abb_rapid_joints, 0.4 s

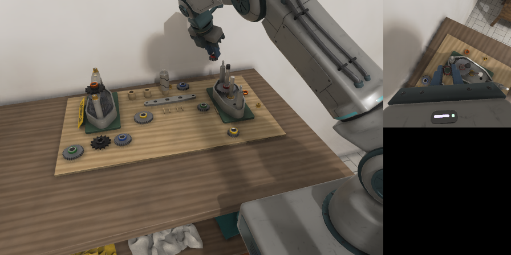R joints -29 52 -26 67 -10 53 -104, 742 81 182, 28 -42 -87, -84 -55 0, 21. Torso joints 556. Base. Camera -132 403 613, 74 -20 -64, -27 -96 -1
MoveAbsJ [-29.4,52.4,-26.2,67.2,-9.6,53.3,-103.6], vmax, fine, tool0;
g_MoveTo 21.4;
Set_torso [555.6];
Set_base [0.0,0.0,0.0];

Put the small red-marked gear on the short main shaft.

MoveAbsJ [-34.5,47.8,-32.4,77.9,-7.6,57.9,-89.3], vmax, fine, tool0;
g_MoveTo 0.4;
